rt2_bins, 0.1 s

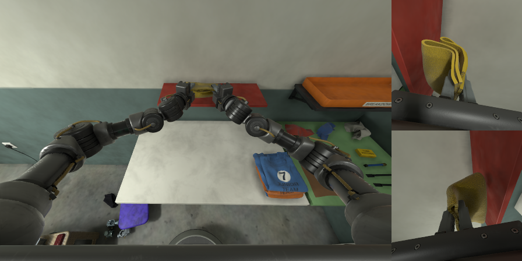R 718 -87 1250, 93 36 -10, -11 1 -99, 9. L 728 15 1250, 92 -37 -10, 11 0 99, 10. Base. Head 0 49. Camera 129 0 1615, 66 0 -75, 0 -100 0

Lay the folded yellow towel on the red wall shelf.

0 138 127 128 130 134 128 244 137 128 128 128 132 128 242 128 128 128 128 128
